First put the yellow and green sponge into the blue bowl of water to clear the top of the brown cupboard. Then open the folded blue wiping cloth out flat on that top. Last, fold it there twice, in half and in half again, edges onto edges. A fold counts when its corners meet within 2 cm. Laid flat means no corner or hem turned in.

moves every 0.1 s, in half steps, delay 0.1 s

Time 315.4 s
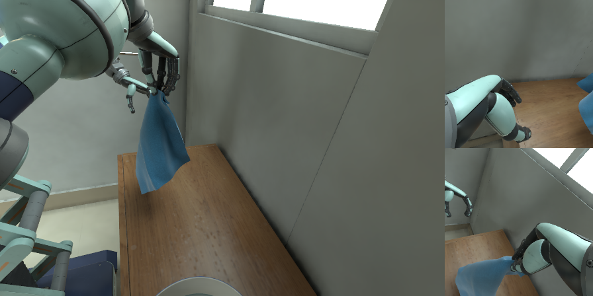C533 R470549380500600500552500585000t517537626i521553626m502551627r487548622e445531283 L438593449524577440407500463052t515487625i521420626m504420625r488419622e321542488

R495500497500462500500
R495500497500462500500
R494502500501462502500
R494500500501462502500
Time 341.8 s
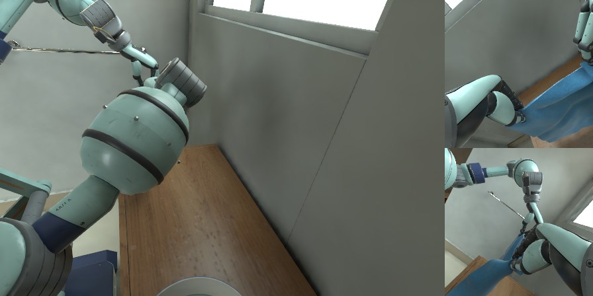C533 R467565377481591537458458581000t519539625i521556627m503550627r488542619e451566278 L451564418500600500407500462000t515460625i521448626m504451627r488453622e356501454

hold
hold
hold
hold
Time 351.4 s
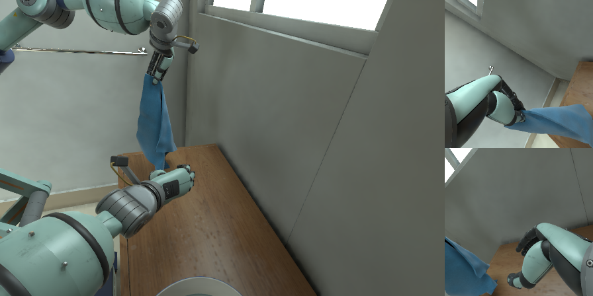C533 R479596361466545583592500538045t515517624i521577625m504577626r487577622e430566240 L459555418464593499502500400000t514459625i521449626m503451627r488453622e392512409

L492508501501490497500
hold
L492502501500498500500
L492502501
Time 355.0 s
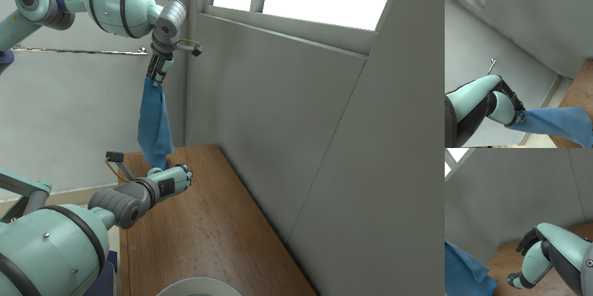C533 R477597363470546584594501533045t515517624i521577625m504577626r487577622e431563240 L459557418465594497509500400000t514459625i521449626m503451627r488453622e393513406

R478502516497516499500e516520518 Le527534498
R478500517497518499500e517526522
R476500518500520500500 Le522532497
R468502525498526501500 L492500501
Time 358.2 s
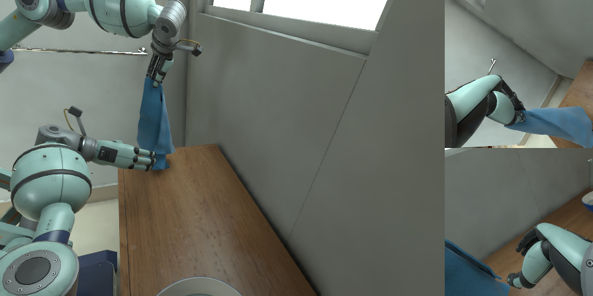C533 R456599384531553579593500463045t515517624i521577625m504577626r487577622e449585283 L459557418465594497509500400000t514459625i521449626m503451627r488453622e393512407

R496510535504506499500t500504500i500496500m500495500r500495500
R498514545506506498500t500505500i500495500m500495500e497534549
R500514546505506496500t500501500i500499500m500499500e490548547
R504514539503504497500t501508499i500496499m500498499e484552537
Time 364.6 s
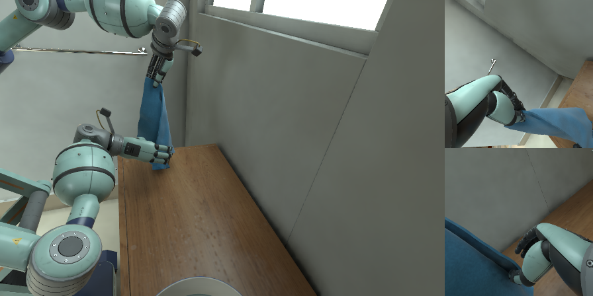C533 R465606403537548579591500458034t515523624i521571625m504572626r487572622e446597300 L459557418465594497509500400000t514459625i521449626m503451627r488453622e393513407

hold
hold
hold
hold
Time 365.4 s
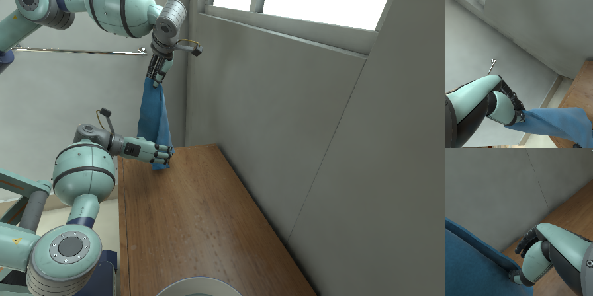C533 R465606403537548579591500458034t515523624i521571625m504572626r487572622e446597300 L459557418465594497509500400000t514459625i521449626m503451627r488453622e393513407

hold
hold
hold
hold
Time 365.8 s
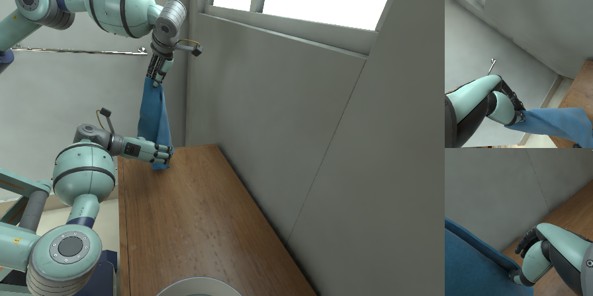C533 R465606403537548579591500458034t515523624i521571625m504572626r487572622e446597300 L459557418465594497509500400000t514459625i521449626m503451627r488453622e393513407

hold
hold
hold
R498498501t500501501m500498500r500498500
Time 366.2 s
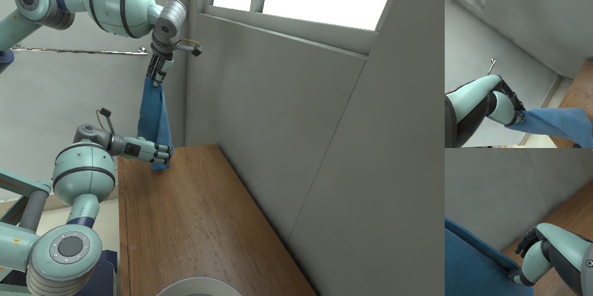C533 R465606403537548579591500458034t515523624i521571625m504572626r487572622e446597300 L459557418465594497509500400000t514459625i521449626m503451627r488453622e393513407

R499498503t500504501i500496501m500494500r500494500
R499498503
R499498503t500506500i499495500m500494500r500494500
Rt500506500i499494500m500494500r500494500
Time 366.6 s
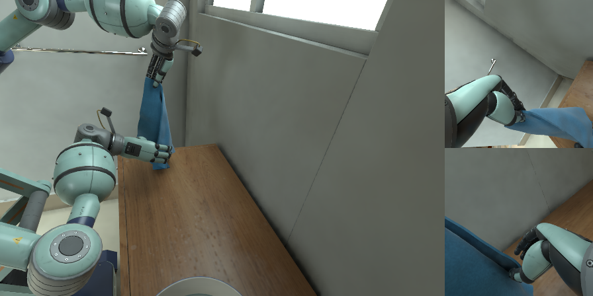C533 R465606404537548579591500458026t515526625i521568626m504566626r487567622e446597300 L459557418465594497509500400000t514459625i521449626m503451627r488453622e393513407

R498498501t500506500i500493500m500494500r500494500
R498498501t500505500i500494500m500494500r500494500
Rt500506499i500493499m500494499r500494500
Rt500506500i500493500m500494500r500494500
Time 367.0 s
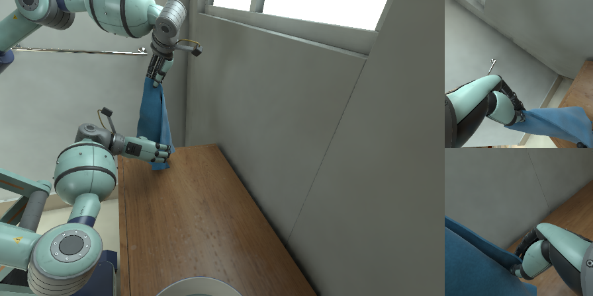C533 R465606404537548579591500458012t515533625i521561626m504559626r487559622e446597300 L459557418465594497509500400000t514459625i521449626m503451627r488453622e393513407

Rt500505500i500494500m500494500r500494500
Rt500504500i500494500m500495500r500494499
Rt500506499i500493499m500494499r500494499
Rt500507499i500493498m500494499r500494500
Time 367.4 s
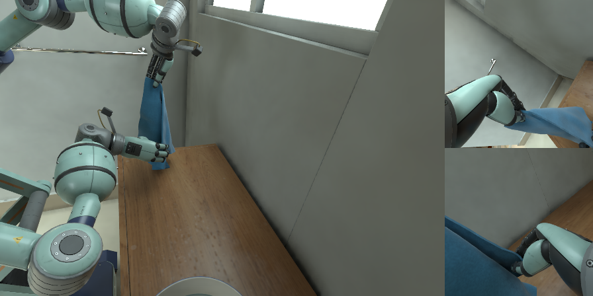C533 R465606404537548579591500458002t515537625i521555626m504553626r487552622e446597300 L459557418465594497509500400000t514459625i521449626m503451627r488453622e393513407

R497498499498498501500t500505499i500496499m500498499 L492500501499502498500
R499490492494494500500t501520493i499488496m501494497 L490500501499508496500
R498480482488488502500t503534484i498480491m501489494e512470473 L490500501498516494500e504506524
R500470473482482504500t505543476i497474487m501486492 L488502502498524492500e496498539
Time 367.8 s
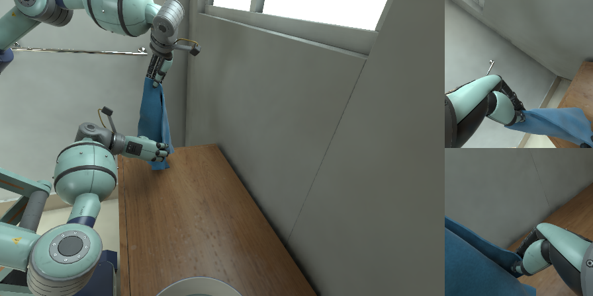C533 R465605403534551579592499460001t515537626i522553626m504552626r487547622e447596299 L459557419467594498505500400000t514459625i521449626m503451627r488453622e392511407

R500462468478476505500 L487502504497530490500e486492549
R500458466477472505500 L485502505496534489500e481490552
R499458465475472506500 L484502503496536489500e482494554
R501456464475472506500 L484502503498538488500e484500560
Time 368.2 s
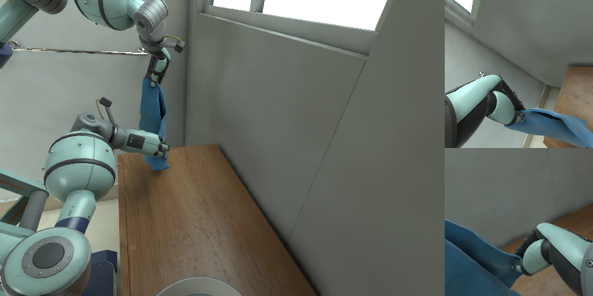C533 R465599396519564574597498478000t516538625i521553626m506552626r487547622e450586290 L457558420473596503483498402000t514459625i521449626m503451627r488453622e385504418

R500456466475472506500 L484502503498536488500e486506561
R499456471475474506500 L485504505496536489500e487512565
R498454475474476504500 L485504505495536491500e487518565
R498456480470478499500 L485504505495536491500e485516559
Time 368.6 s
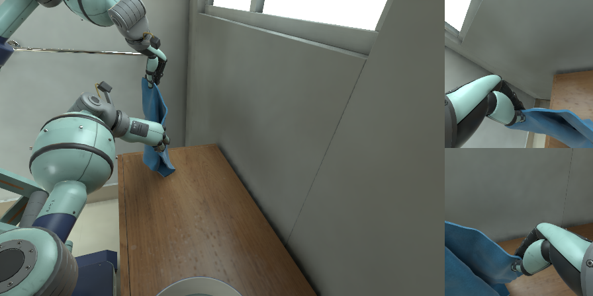C533 R465590389503577563600499497000t516538625i521553626m506552626r487547622e451574281 L455559421483598508457500410000t515459625i521449626m503451627r488453622e377501431

R499458484469480495500 L483506507495536491500
R496458487469480495500 L483504507495536491500
R494456489467482496500 L483506507494536494500
R495454491467482494500 L482508508492536494500
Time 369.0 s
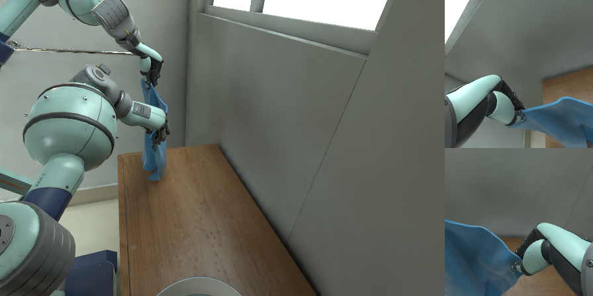C533 R465582385497590544599497512000t516538625i521553626m506552626r487547622e451563281 L453560422491599508435500424000t515459625i521449626m503451626r488453622e369502444

R495456491467482494500 L482510510492536494500
R495456491468482493500 L482508510492536494500
R495456491468482493500 L482508510492536496500
R495458491468482493500 L482510510494534496500e481532546
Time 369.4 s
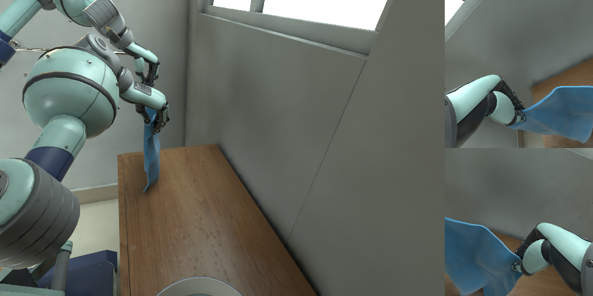C533 R465574383497598521597497526000t516538625i521553626m506552626r487547622e452553286 L450562425497600504417500444000t515459625i521449626m503451626r488453622e361506456

R496462493471484495500 L484508509494532496500e483532539
R496470493478488497500 L488506508494526496500e490530533
R496480495484492497500 L491504505495518497500
R497488497491494499500 L494500500
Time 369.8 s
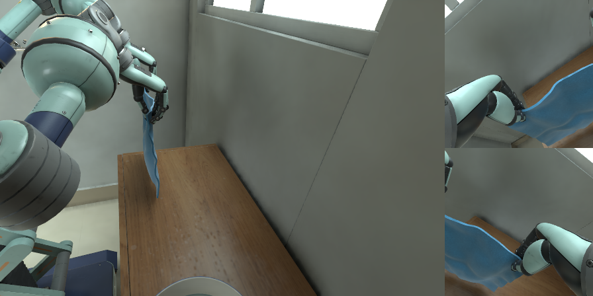C533 R465567380499600502593500536000t516538625i521553626m506552626r487547622e451544291 L448564427501600501407501463000t515459625i521448626m503452626r488453622e354511465

hold
L497498499500500500500
hold
hold
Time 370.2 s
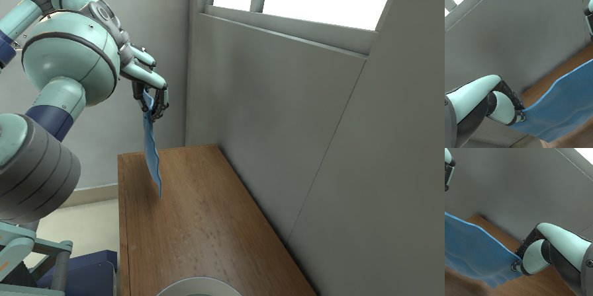C533 R465566380500600500592500538000t516538625i521553626m506552626r487547622e450543292 L448564427501600500406501465000t515459625i521448626m503452626r488453622e353512467

hold
hold
hold
hold
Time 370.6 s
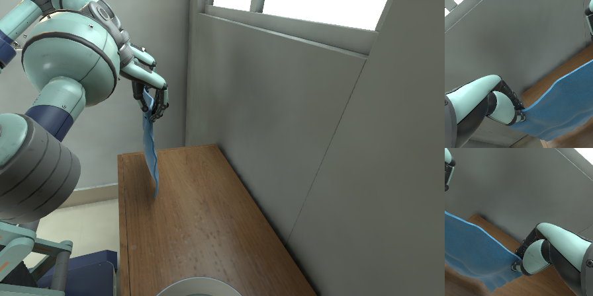C533 R465566380500600500592500538000t516538625i521553626m506552626r487547622e450543292 L448564427501600500406501465000t515459625i521448626m503452626r488453622e353512467

hold
hold
hold
hold
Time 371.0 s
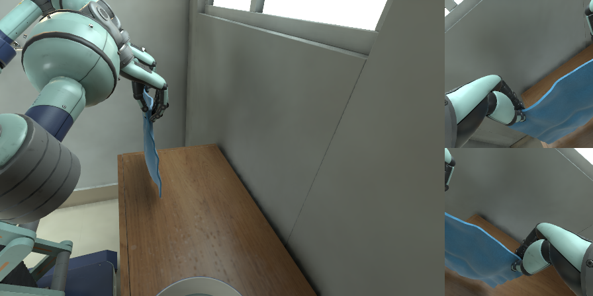C533 R465566380500600500592500538000t516538625i521553626m506552626r487547622e450543292 L448564427501600500406501465000t515459625i521448626m503452626r488453622e353512467

hold
hold
hold
hold
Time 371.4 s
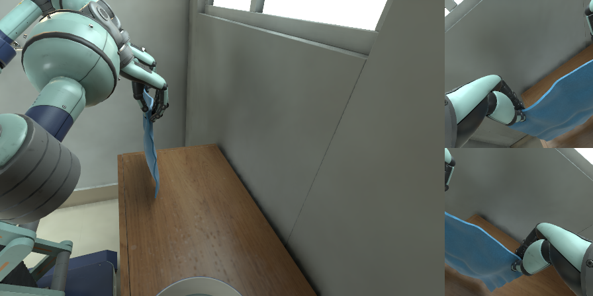C533 R465566380500600500592500538000t516538625i521553626m506552626r487547622e450543292 L448564427501600500406501465000t515459625i521448626m503452626r488453622e353512467

hold
hold
hold
hold
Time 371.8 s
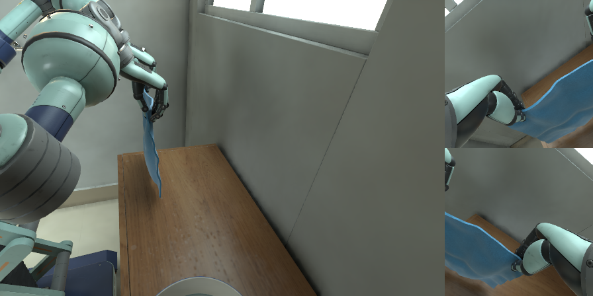C533 R465566380500600500592500538000t516538625i521553626m506552626r487547622e450543292 L448564427501600500406501465000t515459625i521448626m503452626r488453622e353512467

hold
hold
hold
hold
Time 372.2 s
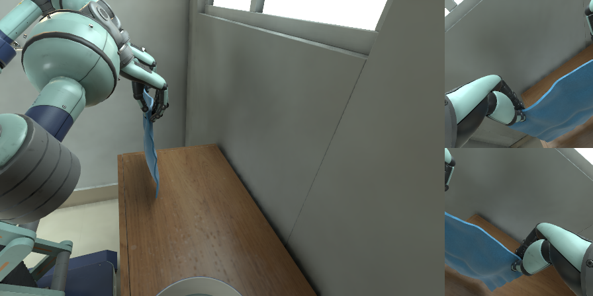C533 R465566380500600500592500538000t516538625i521553626m506552626r487547622e450543292 L448564427501600500406501465000t515459625i521448626m503452626r488453622e353512467

hold
hold
hold
hold
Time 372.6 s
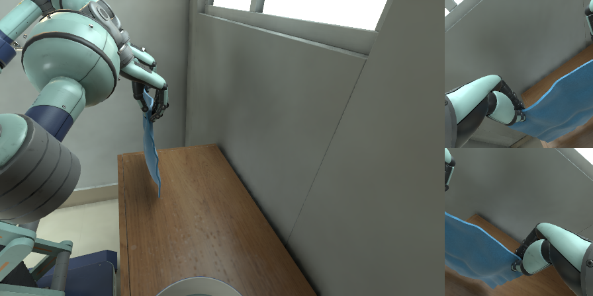C533 R465566380500600500592500538000t516538625i521553626m506552626r487547622e450543292 L448564427501600500406501465000t515459625i521448626m503452626r488453622e353512467

hold
hold
hold
hold
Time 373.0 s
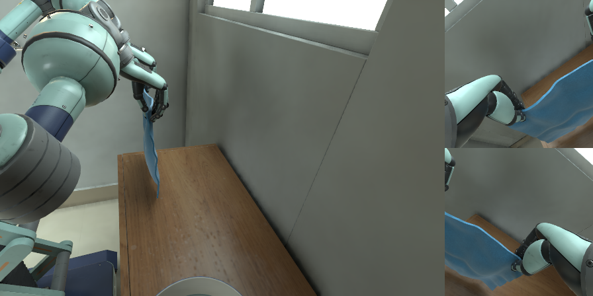C533 R465566380500600500592500538000t516538625i521553626m506552626r487547622e450543292 L448564427501600500406501465000t515459625i521448626m503452626r488453622e353512467

hold
hold
hold
hold
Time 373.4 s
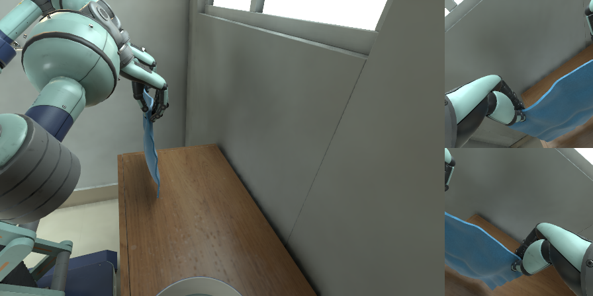C533 R465566380500600500592500538000t516538625i521553626m506552626r487547622e450543292 L448564427501600500406501465000t515459625i521448626m503452626r488453622e353512467

hold
hold
hold
hold
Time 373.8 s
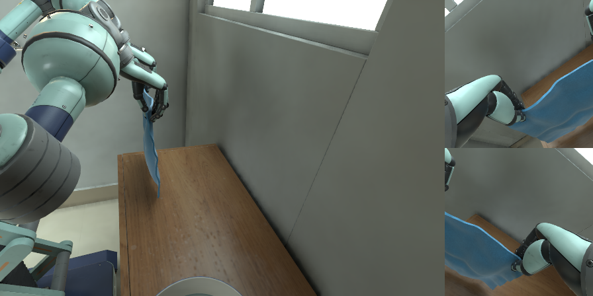C533 R465566380500600500592500538000t516538625i521553626m506552626r487547622e450543292 L448564427501600500406501465000t515459625i521448626m503452626r488453622e353512467

hold
hold
hold
hold
